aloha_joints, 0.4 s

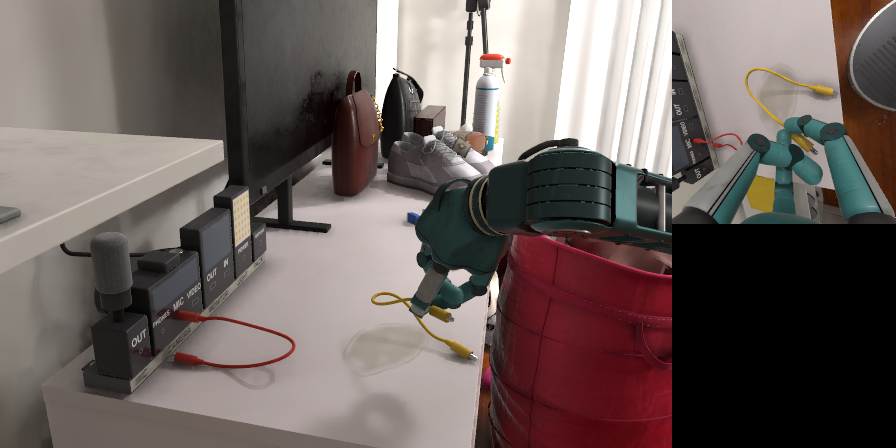R joints -9 -2 109 -68 -93 -107, 400 -120 90, 12 -45 -88, -20 86 -47, 16, tips 0 29 103, 8 5 150, -9 5 150. Torso joints 705. Base. Camera 688 457 405, -28 -90 -33, -96 30 0
[-0.163, -0.036, 1.905, -1.182, -1.618, -1.861, 0.11, 0.000, 0.029, 0.103, 0.008, 0.005, 0.150, -0.009, 0.005, 0.150, 0.705, 0.000, 0.000, 0.000]

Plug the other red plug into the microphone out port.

[0.272, 0.166, 1.707, -1.044, -1.833, -1.763, 0.00, 0.000, 0.029, 0.103, 0.001, 0.001, 0.146, -0.002, 0.002, 0.147, 0.705, 0.000, 0.000, 0.000]
